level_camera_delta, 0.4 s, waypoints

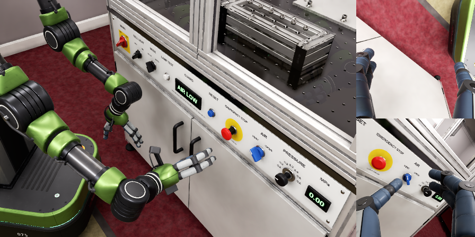R 69 700 637, 88 -15 46, 24 -69 -68, 43, tips 0 -31 146, 12 29 147, -12 29 147. L -217 993 992, 10 99 -7, -94 11 33, 126, tips 0 75 145, 12 -74 147, -12 -74 147. Camera 1492, 0 67 75, 100 0 0

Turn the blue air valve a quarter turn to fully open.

R500537500500500500499t500500500i500500500m500500500 L501537500
